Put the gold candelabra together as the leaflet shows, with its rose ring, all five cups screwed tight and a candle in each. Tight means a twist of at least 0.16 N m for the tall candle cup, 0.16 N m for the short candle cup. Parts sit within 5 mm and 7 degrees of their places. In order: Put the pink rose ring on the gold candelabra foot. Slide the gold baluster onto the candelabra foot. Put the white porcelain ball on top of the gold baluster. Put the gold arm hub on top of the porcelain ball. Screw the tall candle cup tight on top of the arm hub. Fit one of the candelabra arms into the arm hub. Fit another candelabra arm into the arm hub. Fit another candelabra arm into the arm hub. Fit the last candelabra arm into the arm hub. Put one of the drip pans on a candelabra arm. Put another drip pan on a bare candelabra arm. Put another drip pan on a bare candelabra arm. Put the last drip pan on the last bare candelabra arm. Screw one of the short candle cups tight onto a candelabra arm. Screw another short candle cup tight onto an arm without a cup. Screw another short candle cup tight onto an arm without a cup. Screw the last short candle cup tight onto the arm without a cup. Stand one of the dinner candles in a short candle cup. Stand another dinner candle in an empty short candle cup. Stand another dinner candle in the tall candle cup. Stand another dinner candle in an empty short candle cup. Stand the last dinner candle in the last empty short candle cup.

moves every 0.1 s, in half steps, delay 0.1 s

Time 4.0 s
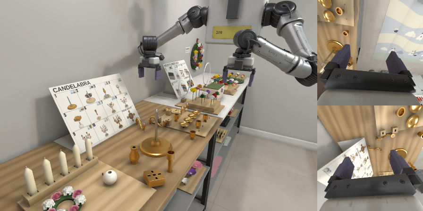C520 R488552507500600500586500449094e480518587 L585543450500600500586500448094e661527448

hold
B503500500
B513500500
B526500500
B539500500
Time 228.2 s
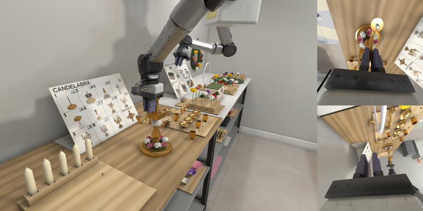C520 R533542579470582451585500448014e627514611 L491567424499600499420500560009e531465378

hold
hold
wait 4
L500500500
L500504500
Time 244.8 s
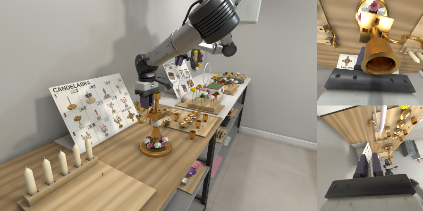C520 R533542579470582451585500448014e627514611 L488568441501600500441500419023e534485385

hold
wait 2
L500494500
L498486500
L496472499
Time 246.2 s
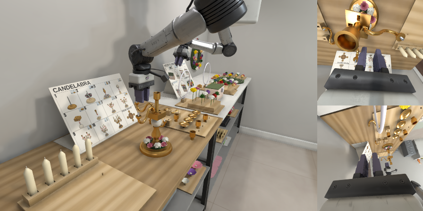C520 R533542579470582451585500448014e627514611 L484559429501600500441500419020e538477378

L533506470
L525506481
L516502488
L507500495
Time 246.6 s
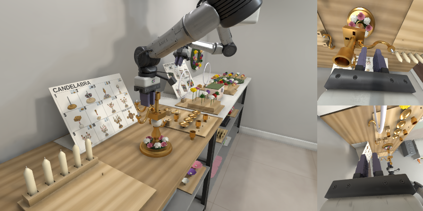C520 R533542579470582451585500448014e627514611 L491560424501600500441500419020e543474375

L503500496
hold
hold
hold
hold
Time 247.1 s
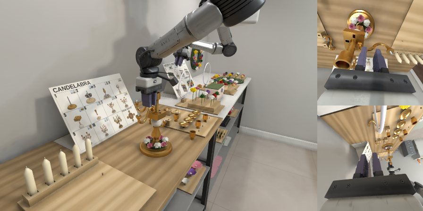C520 R533542579470582451585500448014e627514611 L491560423501600500441500419020e543474375

L500502500
L500506502
L500508502
L500508500
L500508498
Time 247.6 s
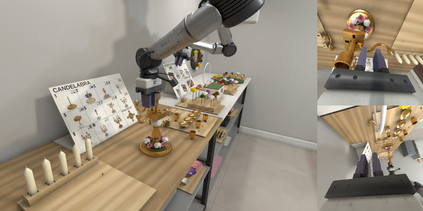C520 R533542579470582451585500448014e627514611 L491562423501600500441500419020e543475376

L502508500
L502508502
L500508500
L500508500
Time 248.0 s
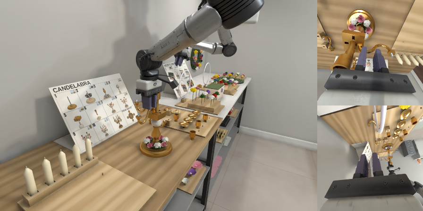C520 R533542579470582451585500448014e627514611 L491563423501600500441500419020e543476376

L500510500
L500510500
L500500500
hold
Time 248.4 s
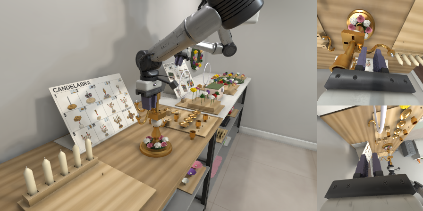C520 R533542579470582451585500448014e627514611 L491563423501600500441501420020e543476376

hold
hold
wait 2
L500492500500500500506
L498480498
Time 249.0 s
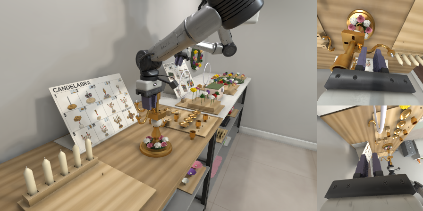C520 R533542579470582451585500448014e627514611 L491563424501600500441501420020e543475376

L498456498
L498438500
L504428517500504500500
L509430536500510500500
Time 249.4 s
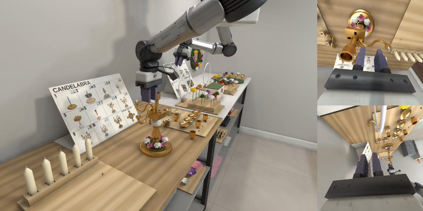C520 R533542578470582451585500448014e627514611 L491552424501600500440500420026e544470373

L517452563500518500500
L520474582500524500500
L525490593500526500500
L527492593500526500500
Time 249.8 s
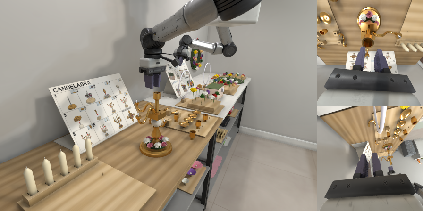C520 R533542579470582451585500448014e627514611 L495544439501600500429500430026e540473376

L527492591500526500500e456532536
L525492591500526500500
L523498590500526500500
L525508591500526498500
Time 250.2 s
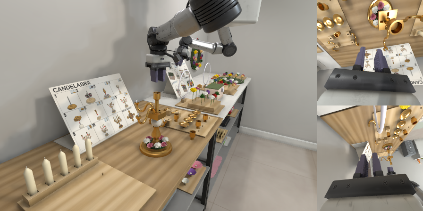C520 R533542579470582451585500448014e627513611 L500543458500600499417500444026e531480384

L523522588500526498500
L524532586502526500500
L524542582502526500500
L523548580500526500500
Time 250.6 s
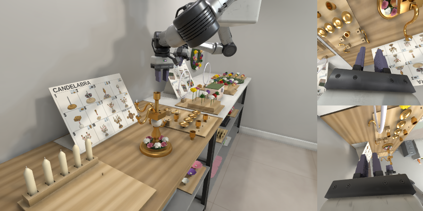C520 R533542579470582451585500448014e627513611 L505549475501600500408501461026e523491397

L521550578500524500500e469544570
L521548578500524500500
L523548576500526500500
L523550578502526500500
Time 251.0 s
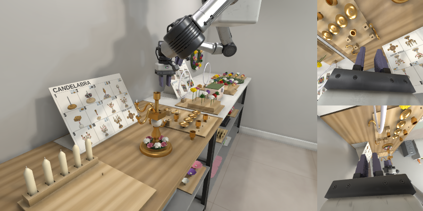C520 R533542579470582451585500448014e627514611 L509559491501600499403500478026e518500412

L523550578502526500500
L523550578500524502500
L523550578500524502500
L523550578500526500500
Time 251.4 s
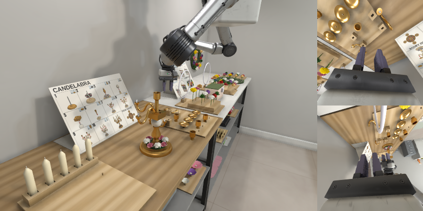C520 R533542579470582451585500448014e627514611 L514570508500600499400500495026e516508428

L521548576502526500500
L519550578502524500500
L520556574500522500500
L516562569500518500500e508520580
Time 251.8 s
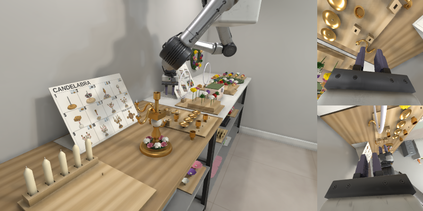C520 R533542579470582451585500448014e627514611 L518580523500600500401500513026e516513444

L513568561500512500500
L508572554
L507570546
L503562537
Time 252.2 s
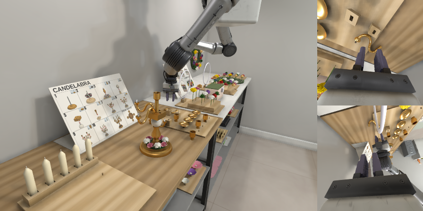C520 R533542579470582451585500448014e627514611 L520595535500600499402500518026e521518459

L500544524
L502528514
L501512506
hold
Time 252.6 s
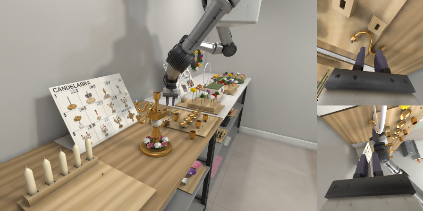C520 R533542579470582451585500448014e627514611 L521602538500600499402500518026e524519465

hold
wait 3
L500502500
L500504500
L500508500
